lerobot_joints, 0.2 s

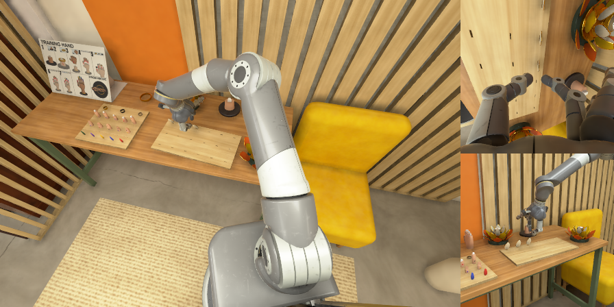R joints 2 61 42 80 -88 63 75, 744 217 120, 33 -17 -93, 83 -41 37, 15, tips 0 -20 176, 30 124 157, 0 18 178, -30 125 157. Torso joints 769. Base. Head -10 56. Camera 10 145 881, 55 -10 -83, -17 -98 0
{"j1.pos": 1.7, "j2.pos": 60.9, "j3.pos": 41.8, "j4.pos": 80.1, "j5.pos": -88.5, "j6.pos": 63.4, "j7.pos": 75.0, "grip.pos": 10, "thumb_x.pos": 0.0, "thumb_y.pos": -20.4, "thumb_z.pos": 175.8, "index_x.pos": 30.3, "index_y.pos": 124.3, "index_z.pos": 157.1, "middle_x.pos": 0.0, "middle_y.pos": 18.0, "middle_z.pos": 177.7, "ring_x.pos": -30.3, "ring_y.pos": 124.9, "ring_z.pos": 156.9, "t1.pos": 769.2, "forward.pos": 0.0, "left.pos": 0.0, "turn_left.pos": 0.0, "pan.pos": -10.0, "tilt.pos": 55.9}

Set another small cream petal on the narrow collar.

{"j1.pos": 1.7, "j2.pos": 61.1, "j3.pos": 41.6, "j4.pos": 80.3, "j5.pos": -88.9, "j6.pos": 62.5, "j7.pos": 75.7, "grip.pos": 10, "thumb_x.pos": 0.0, "thumb_y.pos": -20.0, "thumb_z.pos": 175.7, "index_x.pos": 30.3, "index_y.pos": 124.4, "index_z.pos": 157.0, "middle_x.pos": 0.0, "middle_y.pos": 17.7, "middle_z.pos": 177.7, "ring_x.pos": -30.3, "ring_y.pos": 124.3, "ring_z.pos": 156.8, "t1.pos": 769.2, "forward.pos": 0.1, "left.pos": 0.0, "turn_left.pos": 0.0, "pan.pos": -10.1, "tilt.pos": 55.9}
